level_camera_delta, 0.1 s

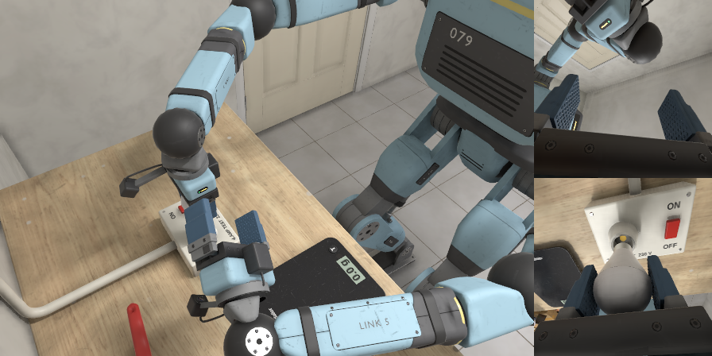R -130 601 479, 3 100 2, -55 0 84, 55. L -63 477 354, -26 -26 93, -58 -73 -37, 94. Camera 750, 0 74 67, 100 1 0

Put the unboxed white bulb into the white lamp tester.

R500514500500500500490 L500500500
